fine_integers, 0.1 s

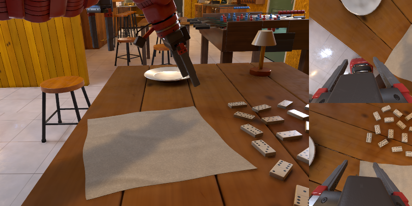R 691 -302 92, 36 -21 -91, -51 -86 0, 80. L 593 -28 165, 0 0 -100, 0 -100 0, 80. Camera 176 -720 289, 62 68 -38, 73 -68 -3
69079,-30165,9180,28638,-7793,6178,8000,59330,-2780,16490,-31406,4,29,8000

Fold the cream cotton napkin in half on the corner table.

69148,-30299,8970,28606,-7771,6140,4000,58403,-4148,15521,-31744,1068,-302,4000
